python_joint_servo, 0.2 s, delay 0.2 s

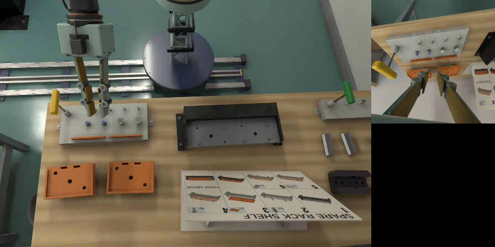R joints 37 50 139 -31 -54 7, 674 -315 155, 73 -3 -68, 20 97 17, 30. Torso joints 310. Base. Camera 977 -108 871, -32 8 -94, 7 100 6
arm.servo_j([0.652, 0.877, 2.418, -0.540, -0.945, 0.123])
arm.gripper.move(0.030)
torso.move(0.310)
base.move(0.000, 0.000, 0.000)

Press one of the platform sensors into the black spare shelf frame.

arm.servo_j([0.706, 1.029, 2.380, -0.598, -1.100, -0.172])
